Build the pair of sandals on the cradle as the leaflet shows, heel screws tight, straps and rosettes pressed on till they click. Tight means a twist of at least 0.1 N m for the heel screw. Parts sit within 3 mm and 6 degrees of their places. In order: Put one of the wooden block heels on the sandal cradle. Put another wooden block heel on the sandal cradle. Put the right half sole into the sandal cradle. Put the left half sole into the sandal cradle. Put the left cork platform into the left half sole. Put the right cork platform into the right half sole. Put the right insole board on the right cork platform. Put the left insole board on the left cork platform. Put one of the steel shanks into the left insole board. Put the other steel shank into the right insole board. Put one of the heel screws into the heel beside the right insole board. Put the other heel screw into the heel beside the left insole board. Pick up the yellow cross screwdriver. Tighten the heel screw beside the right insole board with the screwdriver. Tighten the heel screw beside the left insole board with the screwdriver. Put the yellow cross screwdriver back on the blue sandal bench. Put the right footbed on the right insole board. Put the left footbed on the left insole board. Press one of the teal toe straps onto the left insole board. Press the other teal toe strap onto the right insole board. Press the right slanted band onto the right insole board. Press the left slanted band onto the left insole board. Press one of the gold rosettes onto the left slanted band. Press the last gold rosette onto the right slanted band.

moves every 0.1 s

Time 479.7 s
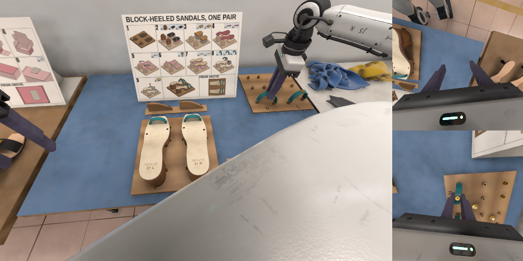C555 R575605367497600500512500599019e620535309 L410583287500600499413499451076e384515219 E469555

R500497500
R500495500
R500495500
R500495500
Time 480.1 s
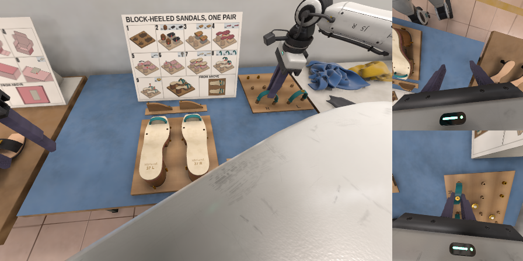C555 R575603367497600500512500599019e620535309 L410583287500600499413499451076e384515219 E469555

R500494500
R500494500
R500494500
R500495500
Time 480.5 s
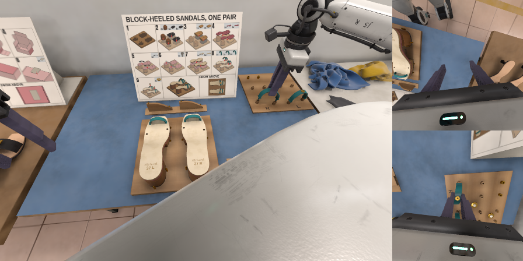C555 R575600367497600500512500599019e620535309 L410583287500600499413499451076e384515219 E469555

R500497500
hold
hold
R500492499
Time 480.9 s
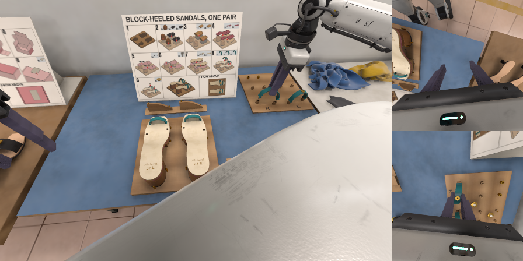C555 R575600367497600500512500599019e620535309 L410583287500600499413499451076e384515219 E469555

R500483498
R497473496
R492469494
R479475489
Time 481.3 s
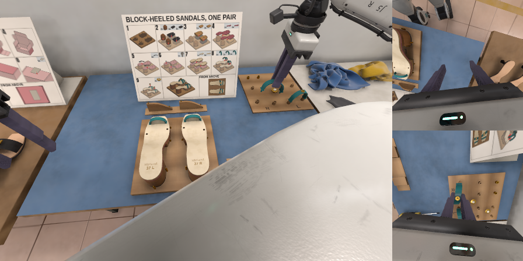C555 R572588365497600501512500599019e620535310 L410583287500600499413499451076e384515219 E469555

R466483484
R459490482
R458494481e486499516 Le500500500
R458496480
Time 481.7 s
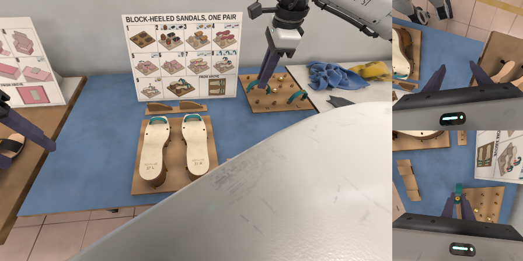C555 R555584357498600501512500599019e614535316 L410583287500600499413499451076e384515219 E469555

R458496480
R459498479
R459498479
R459498478
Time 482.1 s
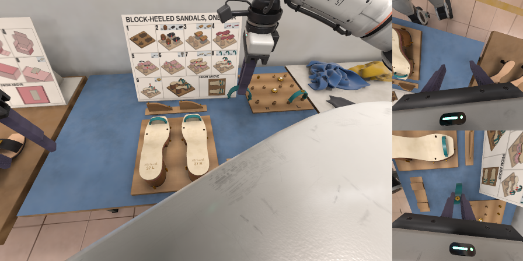C555 R537583347498600500512500599019e605535324 L410583287500600499413499451076e384515219 E469555

R459498478
R459498478e471498520
R459498477
R459498476
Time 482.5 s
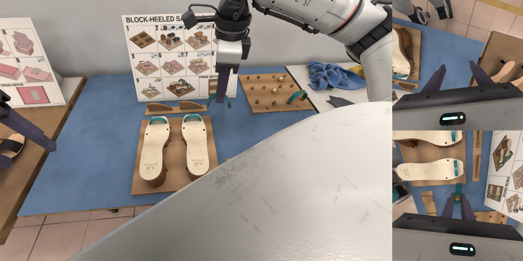C555 R519582337498600500512500599019e592535333 L410584287500600499413499451076e384515219 E469555

R459500476e464493515 Le500501500
R461506478500499501500e466490512
R465513481
R478521487
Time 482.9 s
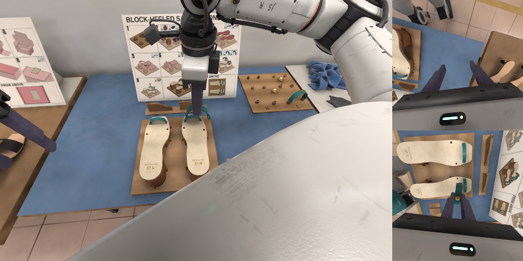C555 R504586327498600501511500599019e576533339 L410583287500600499413499451076e384515219 E469555

R490527494
R497524499
R499517500
R500509500500500500500
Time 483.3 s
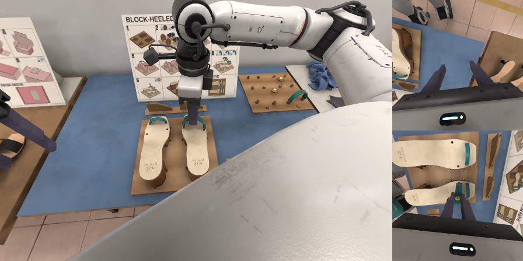C555 R502595327497600500511500599019e574537339 L410583287500600499413499451076e384515219 E469555

hold
hold
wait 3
R499501501
R499502501
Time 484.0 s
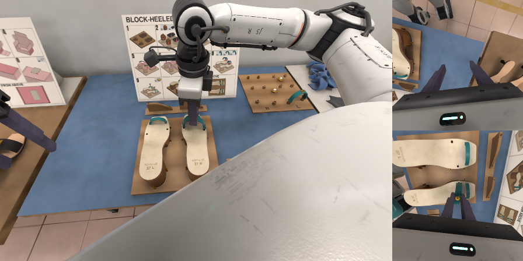C555 R502595327497600500511500599019e574538339 L410583287500600499413499451076e384515219 E469555

R499502501
hold
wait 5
R500501500
hold
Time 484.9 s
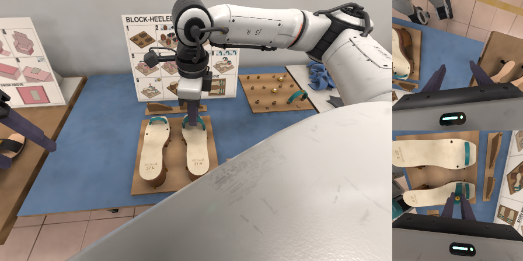C555 R502596327497600500511500599019e574538339 L410583287500600499413499451076e384515219 E469555

R500501500
R500501499
R500502499
R500502500
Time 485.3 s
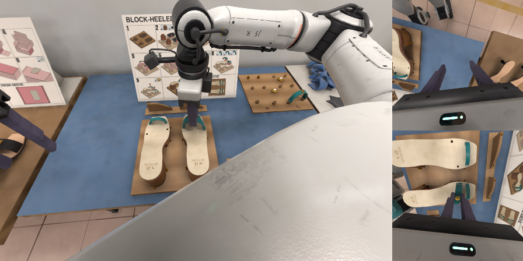C555 R502597327497600500511500599019e574538339 L410583287500600499413499451076e384515219 E469555

R500503500
R500504500
R500504500
R500503500
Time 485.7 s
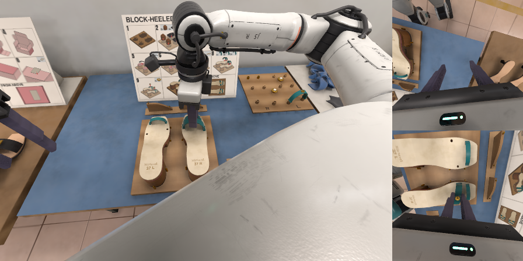C555 R502598327497600500511500599019e574539339 L410583287500600499413499451076e384515219 E469555

R500503500
R500503500
R500503500
R500503500
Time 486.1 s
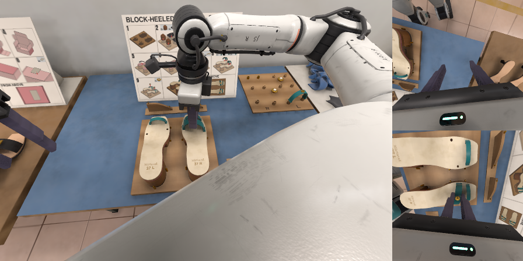C555 R502599327497600500511500599019e574540339 L410583287500600499413499451076e384515219 E469555

R500505500
R500506500
R500507500
R500508500
R500500501
